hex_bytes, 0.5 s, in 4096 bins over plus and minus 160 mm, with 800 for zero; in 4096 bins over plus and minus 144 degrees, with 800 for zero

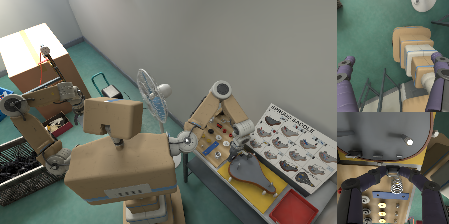R 301 1097 535, 1 100 0, -75 1 -66, 18, tips 0 -17 145, 0 17 146. L -525 915 700, 0 100 0, 99 0 13, 126, tips 0 75 146, 0 -74 147. Base. Camera 1203, -5 77 63, 100 7 0

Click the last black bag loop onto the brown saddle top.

86E8738C37FE7F980FFA0800800800800800800806804802800800800000800800800800800800800800800
